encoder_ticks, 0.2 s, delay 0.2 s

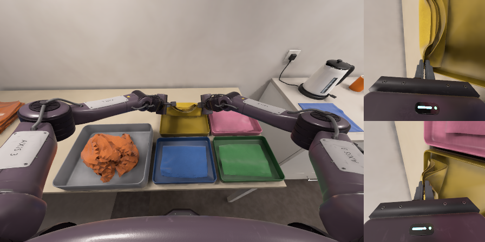R joints 74 30 -97 66 -23 -14 13, 741 -112 122, 67 29 -68, -68 -11 -72, 4. L joints 81 26 -107 68 -22 -16 25, 737 88 126, 68 -26 -68, -69 8 -72, 4. Torso joints 787. Base. Head 0 50. Camera 135 0 693, 64 0 -77, 0 -100 0
2892,2392,949,2801,1781,1892,2194,4,2965,2347,826,2817,1802,1868,2330,4,787,0,0,2048,2049,2618

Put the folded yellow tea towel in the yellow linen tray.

2922,2402,909,2839,1714,1912,2183,3,2990,2354,803,2857,1730,1895,2312,2,788,0,0,2048,2048,2618
